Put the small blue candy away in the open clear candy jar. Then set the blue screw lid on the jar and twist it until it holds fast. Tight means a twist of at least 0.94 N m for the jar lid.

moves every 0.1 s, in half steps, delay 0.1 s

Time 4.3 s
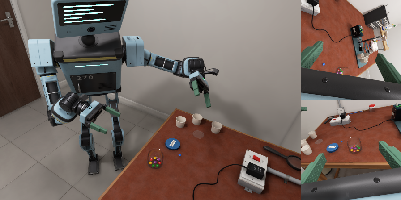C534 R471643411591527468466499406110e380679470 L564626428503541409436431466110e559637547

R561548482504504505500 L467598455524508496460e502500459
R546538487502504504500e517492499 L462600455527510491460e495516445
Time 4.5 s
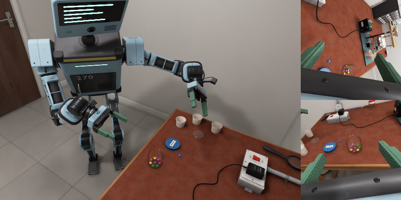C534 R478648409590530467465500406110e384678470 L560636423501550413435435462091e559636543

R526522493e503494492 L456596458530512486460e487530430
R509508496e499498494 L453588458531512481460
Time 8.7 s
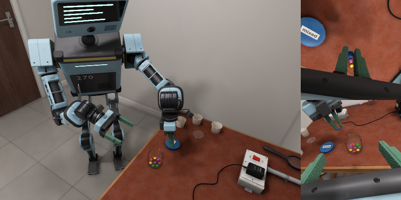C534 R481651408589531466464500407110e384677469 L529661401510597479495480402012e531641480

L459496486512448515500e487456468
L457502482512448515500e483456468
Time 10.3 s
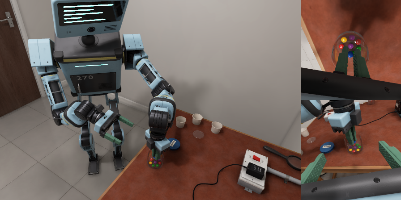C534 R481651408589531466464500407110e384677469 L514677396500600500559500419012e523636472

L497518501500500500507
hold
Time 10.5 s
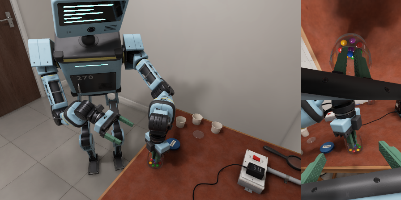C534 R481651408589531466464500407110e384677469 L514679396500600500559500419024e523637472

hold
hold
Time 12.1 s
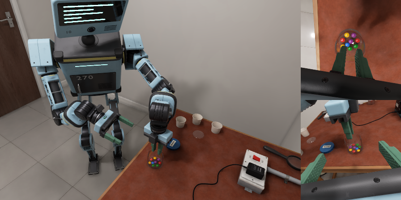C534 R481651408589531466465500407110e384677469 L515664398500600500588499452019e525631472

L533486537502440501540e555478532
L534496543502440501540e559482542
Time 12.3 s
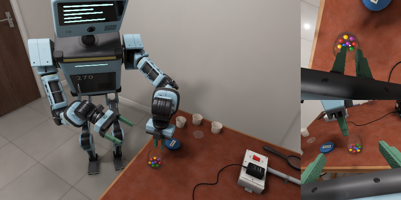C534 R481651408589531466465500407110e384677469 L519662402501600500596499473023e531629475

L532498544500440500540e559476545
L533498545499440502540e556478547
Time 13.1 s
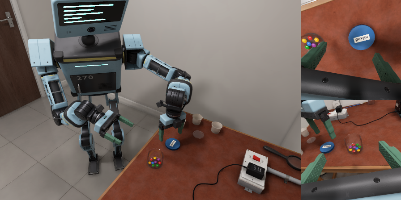C534 R481651408589531466465500407110e384678469 L533665421500600500581500559096e549628494

L518540523500444500500
L511536516500456500500
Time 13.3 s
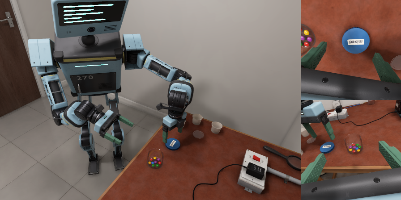C534 R481651408589531466465500407110e384677469 L535670423500600500566500575096e550630498

L510530511500468500500
L505516503500482500500
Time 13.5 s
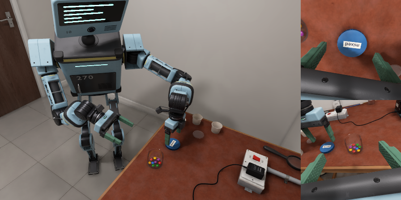C534 R481651408589531466465500407110e384677469 L536673425500600500556500583096e551632499

hold
hold
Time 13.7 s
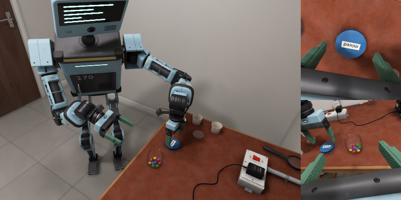C534 R481651408589531466464500407110e384677469 L536674425500600500554500584096e551632499

hold
L502516501
L503532499
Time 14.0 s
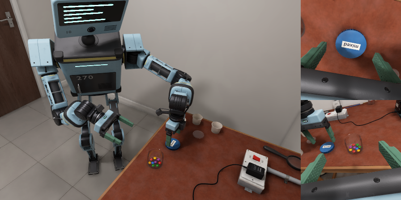C534 R481651408589531466464500407110e384677469 L536674425500600500554500584096e551632499

L502538501
L498534499
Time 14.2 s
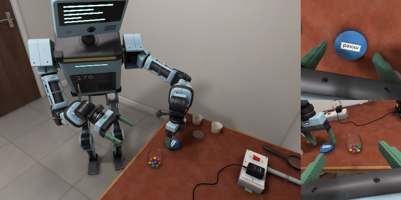C534 R481651408589531466464500407110e384677469 L537678425500600500554500584096e550634500

L499526502
L499518502
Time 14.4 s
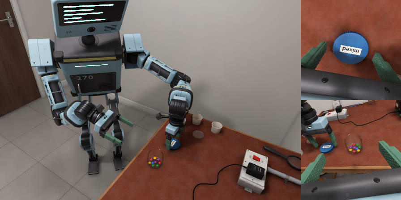C534 R481651408589531466464500407110e384677469 L536681425500600500554500584096e550635500

L502510501
hold
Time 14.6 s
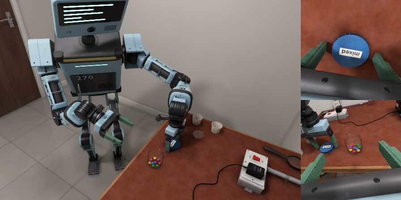C534 R481651408589531466464500407110e384677469 L536683425500600500554500584096e550636500

L500500500
L500498500500500500460
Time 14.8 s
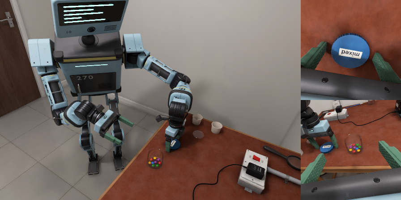C534 R481651408589531466464500407110e384677469 L537684425500600500554500584096e550636501

L500498500500500500460
L500500500500500500460
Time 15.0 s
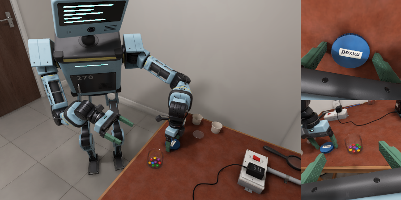C534 R481651408589531466464500407110e384677469 L537683425500600500554500584081e550636500

L500500500500500500460
L500500500500500500490
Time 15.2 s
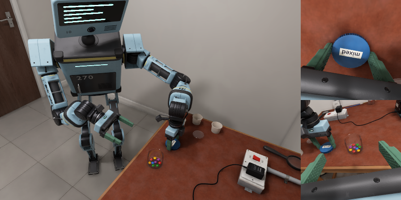C534 R481651408589531466464500407110e384677469 L537683425500600500554500584074e550636500

L500500500500500500490
L500500500500500500490
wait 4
L493484493500492500500
L487466487500480500500
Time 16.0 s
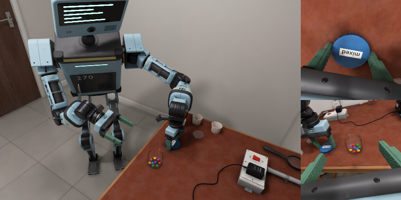C534 R481651408589531466464500407110e384678469 L536683425500600500553500585074e550636500

L485452483500462500500e493480477
L484448480502448501500
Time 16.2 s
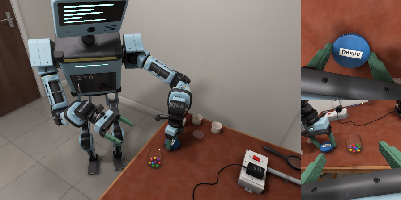C534 R481651408589531466464500407110e384677469 L535678423500600500544500590074e549634497

L480446476500444500500
L477450473500442500500e484478466
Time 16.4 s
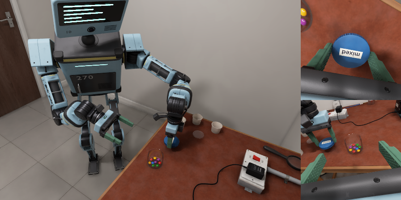C534 R481651408589531466464500407110e384677469 L533673421500600500525500597074e547632494

L473456469500440500500e483470463
R501502498500500500488 L470462462500440500500e477468457
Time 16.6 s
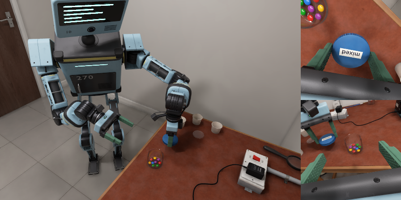C534 R481651408589531466464500407110e384677469 L530667418500600500503500600074e545629490

R510516492 L466472457500440500500e469478455
R522530488 L465480454498440499500e463486453
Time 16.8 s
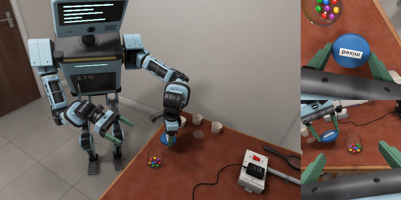C534 R482652408589531466464500407098e385677469 L527663413500600500480500598074e542626485

R538550484 L463492453498442499500
R551564480e505488484 L462500452500442500500
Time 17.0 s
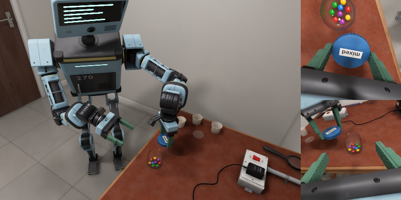C534 R485656406589531466464500407098e386677469 L523662408500600500458500591074e538625480

R558568475e509480478 L463506453500442500500
R558564472e523476482 L467510455498444499500
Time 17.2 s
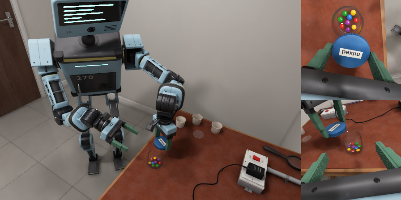C534 R491663404589531466465500407098e387675467 L519662403500600501440499580074e532625475

R553546484e523478482 L474514467498454499500
R536530492e511482479 L479514477500468500500
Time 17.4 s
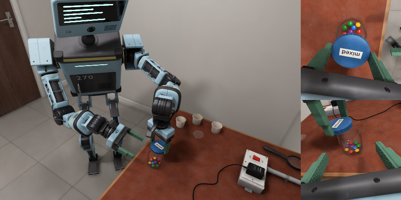C534 R497670401589531466465500406098e390672465 L515663398500600500425500566074e528625472

R518514497e504488486 L489508488500484500500
Re500496496 L496502495498494499500
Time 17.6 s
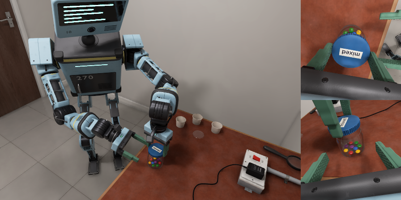C534 R501672401589531466464500407098e390671463 L513665396500600501418499558074e526625470

R500500500
hold
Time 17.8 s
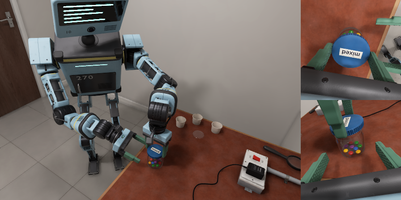C534 R501673401589531466464500407098e390671463 L513665396500600500418500557074e526625470

hold
Re489492484
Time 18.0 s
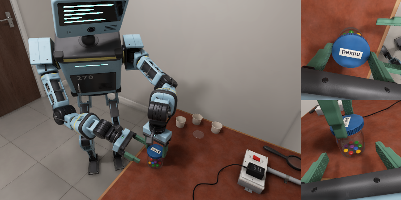C534 R501673401589531466464500407098e390671463 L513665396500600500418500557074e526625470

Re476486466
Re472482461
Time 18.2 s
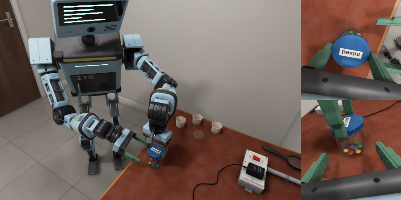C534 R501672401589531466464500407098e388669460 L513665396500600500418500557074e526625470

Re476480463
Re477476465
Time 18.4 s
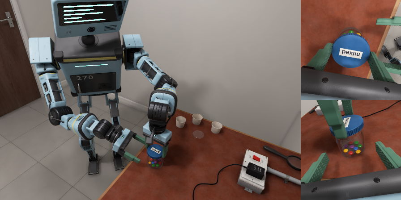C534 R501673401589531466464500407098e385667456 L513665396500600500418500557074e526625471

R503502499e482476465
R513506494e502476475 L500500500
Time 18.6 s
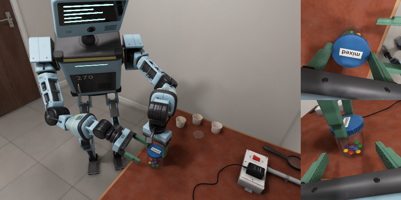C534 R501672401589531466464500407098e384666454 L513665396500600500418500557074e526625471

R526512488e524476489
R541516483e544470494
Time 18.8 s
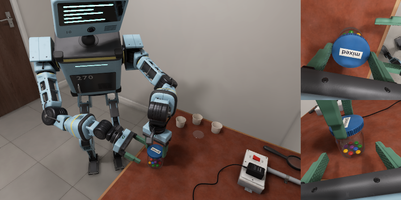C534 R503673400589531466464500407098e385662451 L513665396500600500418500557074e526625471

R551520483e557462496
R548520483e557458496
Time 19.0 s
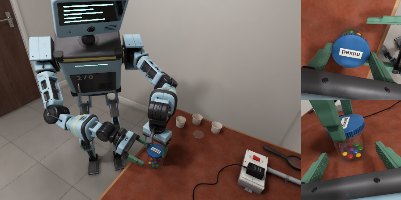C534 R508675398589531466465500406098e391658450 L513665396500600500418500557074e526625470

R538516484e550460496
R529512488e540464497
